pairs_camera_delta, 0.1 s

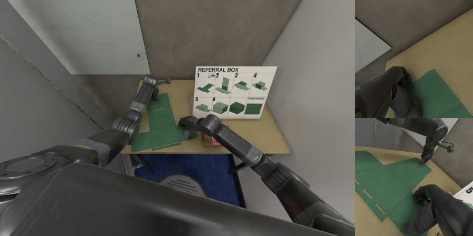R 42 74 681, -14 60 79, -50 -73 46, 71, tips 15 4 124, 21 89 125, 4 90 125, -13 90 122, -28 92 108. L -149 -153 861, 3 64 77, 23 75 -62, 29, tips 16 -17 107, 16 -78 106, 6 -44 75, -10 -40 66, -21 -39 60. Base. Head 14 55. Camera 1421, 0 -56 -83

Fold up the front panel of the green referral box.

R: position x=+0 y=+11 z=+10 rotation rx=-0.6 ry=-0.1 rz=+0.1 grip=-2 thumb thumb_x=+1 thumb_y=+4 thumb_z=+0 index index_x=+0 index_y=+0 index_z=+0 middle middle_x=+0 middle_y=+4 middle_z=+1 ring ring_x=+0 ring_y=+0 ring_z=+0 little little_x=+0 little_y=+1 little_z=+0 | L: position x=+1 y=+8 z=+1 rotation rx=-0.7 ry=+0.0 rz=+0.0 grip=+1 thumb thumb_x=+0 thumb_y=+0 thumb_z=+0 index index_x=+0 index_y=+0 index_z=+2 middle middle_x=+0 middle_y=+0 middle_z=-1 little little_x=+1 little_y=+0 little_z=-1 | base forward=+0 left=+0 turn_left=+0.0
